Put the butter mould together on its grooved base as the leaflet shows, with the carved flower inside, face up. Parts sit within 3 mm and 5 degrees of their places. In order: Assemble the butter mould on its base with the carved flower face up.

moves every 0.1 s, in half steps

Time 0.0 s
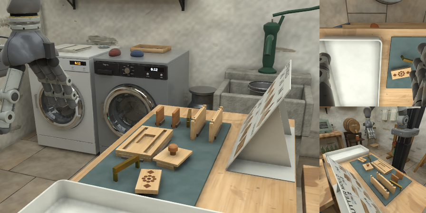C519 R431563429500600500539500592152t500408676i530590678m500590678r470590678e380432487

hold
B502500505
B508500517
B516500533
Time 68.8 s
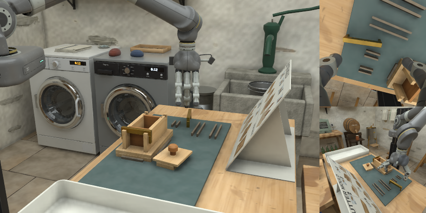C519 R525596558500600497493497400115t500429676i530624657m500567678r470625657e436488578

R527548538502522499500
R516548519502512499500
R506538508
R500520500
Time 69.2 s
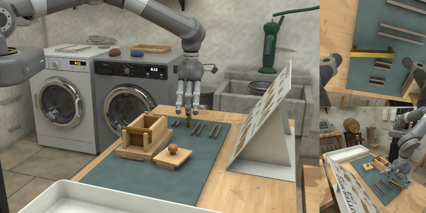C519 R528606563499600498485498401115t500429676i530624657m500567678r470624657e439497578

hold
R501500498
hold
R500502500
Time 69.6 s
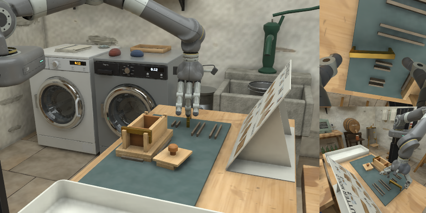C519 R528606562500600498485498401115t500429676i530624657m500567678r470624657e439497578

R499514498
R499528498
R500534500
R500530500
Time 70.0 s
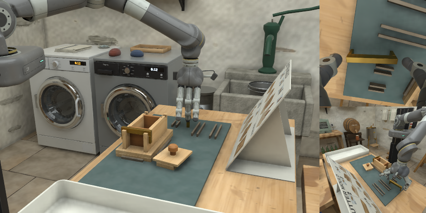C519 R528612562500600498485498401115t500429676i530624657m500567678r470624657e440500578

R498516499
hold
hold
hold
Rt500505500m500496500
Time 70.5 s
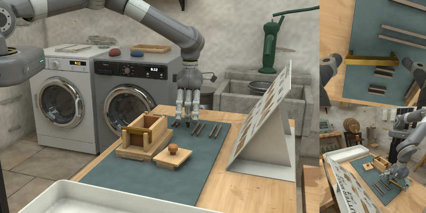C519 R528613562500600498485498401115t500429676i530624657m500567678r470624657e440501578

Rt500506500m500495500
Rt500505500m500495500
Rt500503500m500495500
Rt500502500m500495500
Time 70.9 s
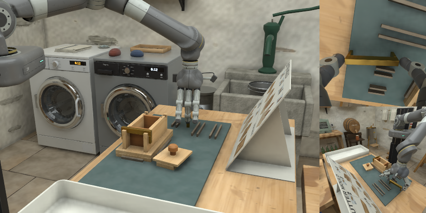C519 R528613562500600498485498401104t500434676i530624657m500562678r470624657e440501578

Rt500502500m500495500
Rt500503500m500495500
Rt500504500m500495500
Rt500504500m500499500
Rt500501500
